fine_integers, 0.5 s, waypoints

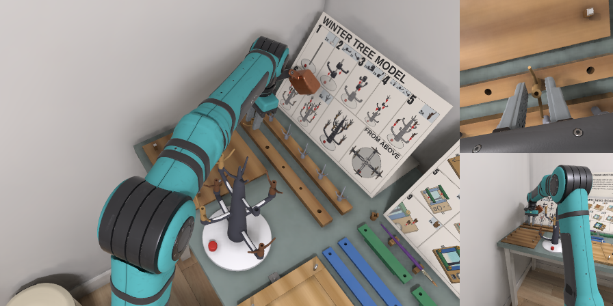R 756 -297 43, -7 12 -99, 87 50 0, 24. Base. Camera 16 -215 925, 58 -1 -81, -2 -100 0
75559,-29661,4304,-15170,-26114,-1106,2447,0,0,0

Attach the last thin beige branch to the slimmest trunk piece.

75517,-29736,5412,-15051,-26161,-1102,8,-5,2,0
